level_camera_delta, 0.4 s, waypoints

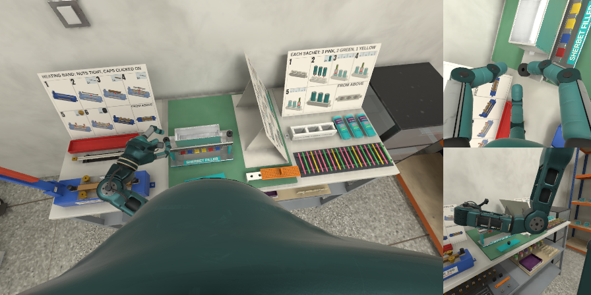R -220 629 368, 32 60 73, -12 79 -60, 35, tips 0 -25 152, 22 13 153, -23 13 152. Base. Head -7 62. Camera 824, 0 88 47, 100 0 0

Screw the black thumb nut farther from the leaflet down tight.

R503491512442494510501i500500500m500500500
